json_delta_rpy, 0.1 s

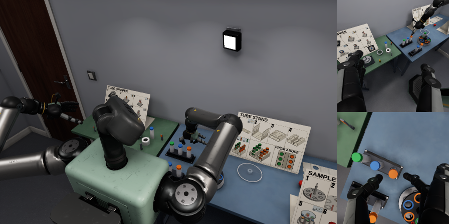R 658 -12 153, 28 16 -95, 50 -87 0, 47, tips 0 -33 145, 23 99 133, 0 32 147, -23 102 129. L 318 501 452, 70 -46 -54, -58 -81 -6, 126, tips 0 76 145, 23 -74 147, 0 -74 147, -23 -74 147. Base. Camera -285 -368 1092, 73 38 -57, 44 -90 -4

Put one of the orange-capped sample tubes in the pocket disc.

{"right": {"position": {"x": 0.1, "y": 0.0, "z": -1.9}}}
